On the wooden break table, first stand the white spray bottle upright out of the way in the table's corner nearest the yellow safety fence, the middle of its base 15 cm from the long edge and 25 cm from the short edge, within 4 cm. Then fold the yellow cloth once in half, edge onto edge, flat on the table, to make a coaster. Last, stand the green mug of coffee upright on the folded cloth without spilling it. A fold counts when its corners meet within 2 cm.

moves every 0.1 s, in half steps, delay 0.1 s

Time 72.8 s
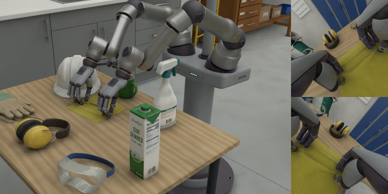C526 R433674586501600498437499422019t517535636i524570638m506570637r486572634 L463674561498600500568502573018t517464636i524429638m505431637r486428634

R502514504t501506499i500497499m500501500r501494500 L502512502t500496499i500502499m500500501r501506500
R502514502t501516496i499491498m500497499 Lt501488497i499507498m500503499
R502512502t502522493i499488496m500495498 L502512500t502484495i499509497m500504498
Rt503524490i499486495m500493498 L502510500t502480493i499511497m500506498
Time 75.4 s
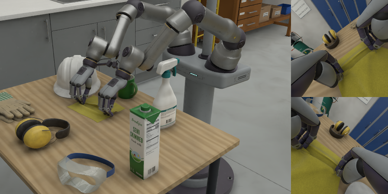C526 R433673587501600498437499422000t517553633i523561637m506562637r488558634 L463674561497600500568502573000t517450633i523437637m506440636r487441634

R502452502496500502500 L502452500496500502500i498520491
R500438500494500504500 L502440500494500504500t504472485
R498438496494500506500 L500440494494500506500
R496440492494500506500 L496440488494500506500r500501500
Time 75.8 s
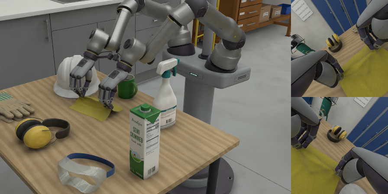C526 R433662586497600495437494422000t517553633i523561637m505562637r488558634 L463662561494600497568506573000t517450634i523437637m505439636r488441634

R491446480494504506500 L491448474494502506500
R487458468492506506500 L483458461492506506500i498521491m500509496
R485474457492506506500 L478476447492508506500
R478484453492508506500 L474484443492508506500
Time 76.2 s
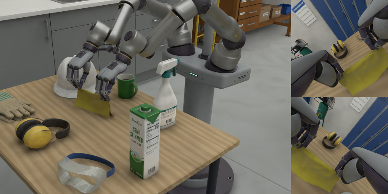C526 R430653581493599490436488424000t517553633i523561637m505562637r488558634 L460654554490599492570513571000t517450634i523437637m505439636r488442634

R483494457494508504500 L478492449494506506500t504472485
R487496466496506504500 L483494461494504504500m500509496
R493496478 L489496476496502502500r500501500
L496498492t504471484m500510495
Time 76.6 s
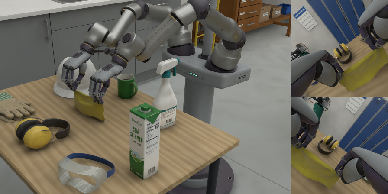C526 R427651573490599487432484428000t517553633i523561637m505562637r488558634 L456652544486598489572518567000t517450634i523437638m506440637r488442634

R498500498498500502500 Li498522490
hold
hold
hold
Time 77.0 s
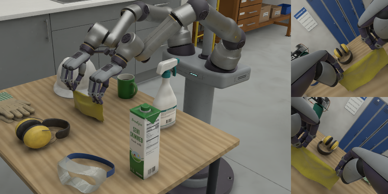C526 R427651572489598486433482428000t517553633i523561637m505562637r488558634 L456652544486598488572518567000t517449634i523437638m505440637r488443634

hold
hold
hold
hold
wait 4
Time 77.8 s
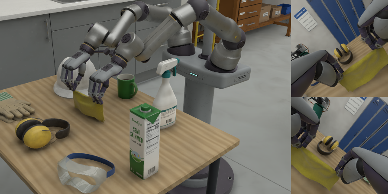C526 R427651573489598486433482428000t517553633i523561637m505562637r488558634 L456652544486598488572518567000t517449634i523437638m506440637r488443634

hold
hold
hold
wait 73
R504510510 L508512508
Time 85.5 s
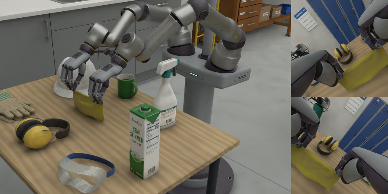C526 R427651573489598486433482428000t517553633i523561637m506562637r488558634 L456652544486598488572518567000t516449634i523437638m505440637r488443634

R513522518 L519524517
R523526525504500496500 L529530525504502498500
R533528533506500494500 L535528531506502496500
R535528537506500494500 L537526535508500494500
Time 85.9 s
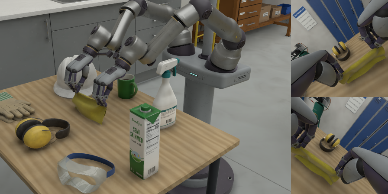C526 R431656577490599489432485428000t517553633i523561637m505562637r488558634 L461657549488599490573516567000t516449634i523437638m505440637r488443634

R535528539508500492500 L537526535508500492500
R535528537508500492500 L535526535508500492500
R533526537508500492500 L533526533508500494500
R529528533506500492500 L531528529506500494500
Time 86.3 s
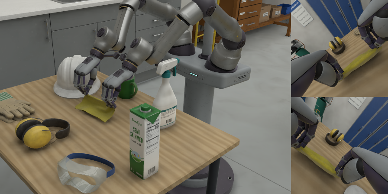C526 R439662585496600494431493428000t517553633i523561637m506562637r488558634 L469663557493600496573508567000t516449634i523438638m505440637r488443634

R529528529506500494500 L529528527506500494500
R525528529506500496500 L527528527506500494500
R523526527504500496500 L527526523504500496500
R521526525504500496500 L523524521504500496500
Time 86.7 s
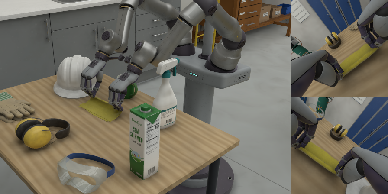C526 R445668591499600497431497427000t517553633i523561637m506562637r488558634 L475669563496600499574504568000t516449634i523438638m506440637r488443634

R519522519504500496500 L519520517504500496500
R510512512 L510512512
hold
L502500500
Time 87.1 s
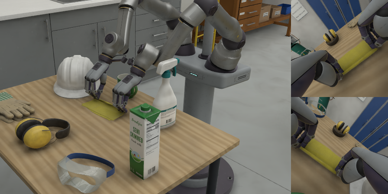C526 R448671594501600498431500427000t517554632i523561637m505562637r488558634 L477672565498600500574501568000t516449634i523438638m506440637r488443634

Ri498480491
hold
Rr500499500
Rm500490495
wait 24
Rt503522489i498481492m500491496r500501500 Lt504474487i498519492m500509496r500499500
Rt502507496i499491496m500497498r500506500 Lt502489495i499510496m500502498r500495500
Rt500488502i500503499m500505500r499511500 Lt501509501i500498499m500494500r499491500
Rt499480504i501508500m500508501r499511500 Lt500517503i501493500m500491501
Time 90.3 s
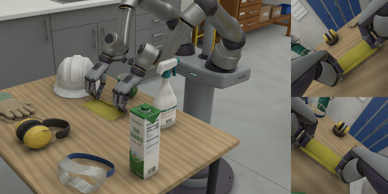C526 R448671594501600498431500427000t517554633i523561638m505562637r488559634 L477672565498600501574501568000t516449634i523437638m506439637r488441634

Rt499480504i501509501m500508501r499508500 Lt500519503i501492501m500491502r499492500
Rt500488503i501506501 Lt500513502m500495501
Rt500496501 Lt500504500i500498500m500499500
hold
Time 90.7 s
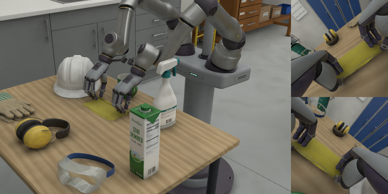C526 R448671594501600498431500427020t516533637i524570638m506570638r486571634 L477672565498600500574501568022t516468637i524430638m506430638r487431634

R502498502502500498500 L502498502502500500500t500499500i500501500
R508492506504500498500 L506492508504500498500
R514490510504500496500 L510490514504500496500
R517494515504500496500 L515494520504500496500
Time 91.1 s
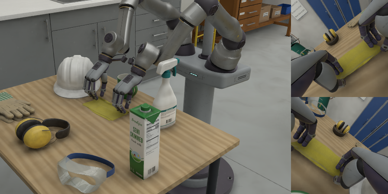C526 R449670595502600500431502427021t516533637i524570638m505570638r486571634 L478671566499600502574499568021t517467637i524430638m506430638r487430634

R517504517504500496500 L515502518504500496500
R512512514504500496500 L512512512504500496500
R508518508 L506518508
R504516502 L504516504
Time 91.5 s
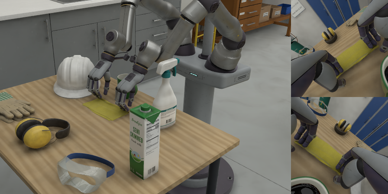C526 R452671598506600503431506428021t516533637i524570638m506570638r486571634 L481672570502600505573495568020t517467637i524430638m505430638r487430634

R500510500 L502510500
L500504500
hold
hold
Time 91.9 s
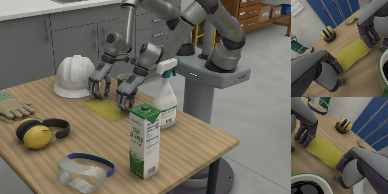C526 R452673598506600503431506428020t516533637i524570638m506570637r486571634 L482674570502600505573495568020t517467637i524431638m505431637r487430634

R500480502m500500501 L500484500
R500456502 L500462500t500502500i500497500m500496501r500497500
R498428506 L500438500t500508500i501491500m500491500r499491500
R496412514 L500424500t500513500i501486500m500486500r499489500
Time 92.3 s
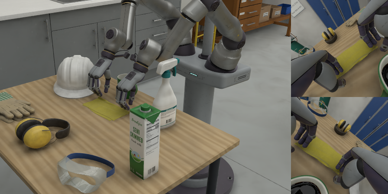C526 R452664598506600503431506428020t516533637i524570638m506570638r486571634 L482666570502600505574495568026t516469637i524427638m505427638r486427634

R491402532 L500410502t500517500i502484500m500484500r499488500
R486410549 L498414510t500518500i502483500m500483500r499486500
R482414565 L497422530498502498500t500518500i502483500m500483500r498483500
R480420569 L496440550496506500500t500518500i502483500m500482500r498480500
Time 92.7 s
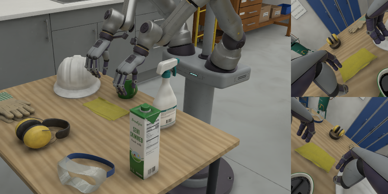C526 R450646607506600502431506428020t516533637i524570638m506570638r486571634 L481650572502600505574495567062t516488637i526409638m506409638r485412634

R480426569 L496464568496508500500t500518500i502483500m500482500r498480500
R482432563 L495484578496508500500t500514500i501487500m500487500r499484500
R486448551 L493494582496508502500
R491468532 L493500580496508502500
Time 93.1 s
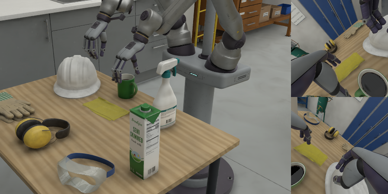C526 R446630622506600502431506428020t516533637i524570638m506570638r486571634 L480642589501600501578499563105t516509637i528388638m506388638r483388634

R495484516 L495508574498506502500
L494512568500504500500
L496516552500504500500
L497514536500502500500
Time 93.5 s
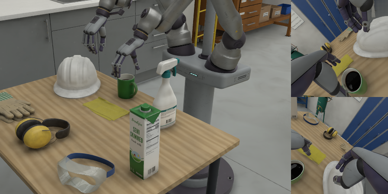C526 R445628624506600503431506428020t516533637i524570638m506570638r486571634 L479645604500600500580500560106t516510636i528388638m506388638r483387634

L499508518
hold
hold
hold
L500518500
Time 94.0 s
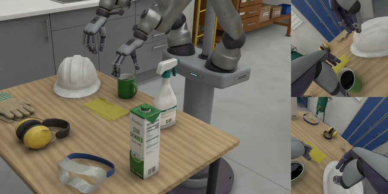C526 R445628624506600503431506428020t516533637i524570638m505570638r486571634 L479646606500600500580500560106t516510636i528388638m506388638r483387634

L500536500t500496501i500501500m500502500r500502500
L502546500i500504500m500504500r500504500
L502548500i500501500m500500499
L500544500t500487502i500506501m500503500
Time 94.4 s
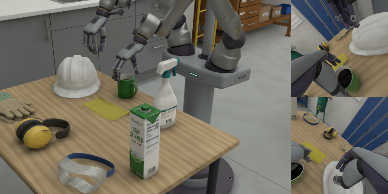C526 R445628624506600503431506428020t516533637i524570638m506570638r486571634 L479652606500600500580500560101t517507637i528389638m505389638r483389634

L500534500t500499500i500501500m500501500
L500520500t500491501i500507501m500505500
L500506502t500506498i500499499m500501500
Lt500498500i500501500m500502500
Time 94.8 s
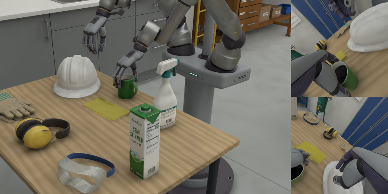C526 R445628624506600503431506428020t516533637i524570638m505570638r486571634 L479659606500600500580500560092t517501638i528394639m506392638r483391634

Lt500505498i500499499m500503500r500502500
Lt500496499i499506499m500509500r501507500
Lt500492499i499510499m500512500r501511500
Lt500489500i499511500m500512500r501511500
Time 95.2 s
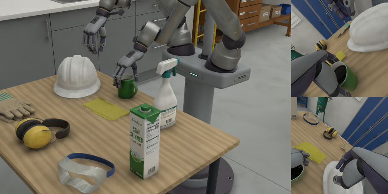C526 R445628624506600503431506428020t516533637i524570638m506570638r486571634 L479659606500600500580500560085t517500637i527398638m505399638r483395634

Lt500488500i499513500m500502500r501511500
Lt500488500i500500501m500498500r501511500
Lt500494500i500503500m500502499r500505500
Lt501483499i499511500m500508499
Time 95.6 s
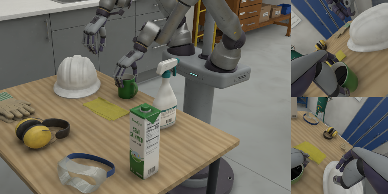C526 R445628624506600503431506428020t516533637i524570638m505570638r486571634 L479659606500600500580500560073t517492637i527404638m506402638r484407634

Lt502472497i498520499m500512499
Lt502469496i498520499m500512499
Lt502468495i498521498m500513498r500501500
Lr500502500
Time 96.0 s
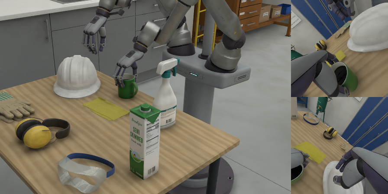C526 R445628624506600503431506428020t516533637i524570638m505570638r486571634 L479659606500600500580500560070t517491637i527405638m506404638r485409634

Lt502468495
hold
hold
L500488498
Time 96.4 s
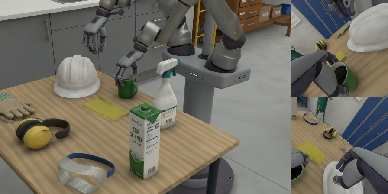C526 R445628624506600503431506428020t516533637i524570638m506570638r486571634 L479659606500600500580500560070t517491637i526405638m505404638r485411634

L498472496
L492460486
L483456473
L472470455
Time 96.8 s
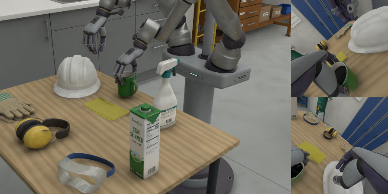C526 R445628624506600503431506428020t516533637i524570638m506570638r486571634 L478654604500600500580500560070t517491637i526405638m506404638r485411634

L464486445
L462496437
L462496439
L462496437
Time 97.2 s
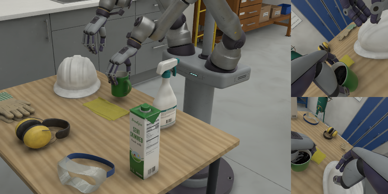C526 R445628624506600503431506428020t516533637i524570638m505570638r486571634 L470652592500600500580499560070t517491637i526405638m506404638r485411634

L462496441
L462496439
L464498441
L468508449
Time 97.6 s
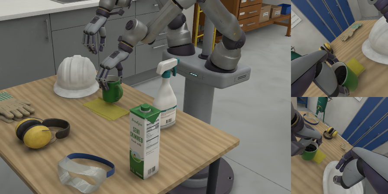C526 R445628624506600503431506428020t516533637i524570638m505570638r486571634 L462652579500600501580499560070t517491637i526405638m505404638r485411634

L477520461
L487524478
L496524492
L498518502
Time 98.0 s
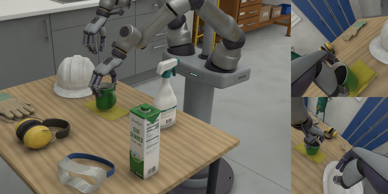C526 R445628624506600503431506428020t516533637i524570638m506570638r486571634 L458657572500600500580500560070t517491637i526405638m506404638r485411634

L500514502
L500506500
hold
hold
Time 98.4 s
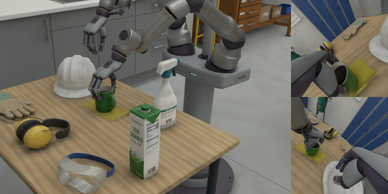C526 R445628624506600503431506428020t516533637i524570638m506570638r486571634 L458659572500600500580500560070t517491637i526405638m506404638r485411634

L500496500
hold
hold
hold
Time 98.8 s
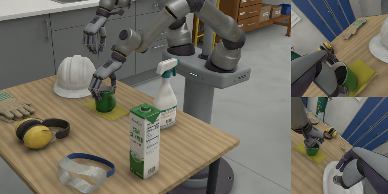C526 R445628624506600503431506428020t516533637i524570638m505570638r486571634 L458659572500600500580500560070t517491637i526405638m506404638r485411634

L500502500t501480498i499512499m500507499
Lt500497500i500502500m500501500
L500500500t500501500i500499500m500499500r500499500
Lt500501500i500498500m500498500r500498500
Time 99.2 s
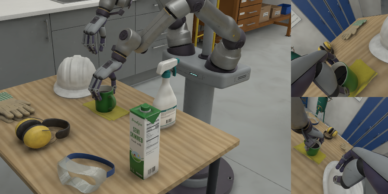C526 R445628624506600503431506428020t516533637i524570638m506570638r486571634 L458659572500600500580500560072t517492637i527404638m505403638r485411634

Lt500501500i500498500m500498500r500497500
Lt500502500i500498500m500497500r500496500
Lt500508500i501493500m500493500r499490500
Lt500512500i501490500m500490500r499485500
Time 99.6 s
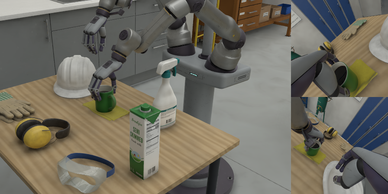C526 R445628624506600503431506428020t516533637i524570638m505570638r486571634 L458659572500600500580500560076t517494637i527402638m506401638r485408634

Lt500509500i501493500m500493500
Lt500503500m500498500
L500494500t500502500i500497500m500497500r500495499
L500480500
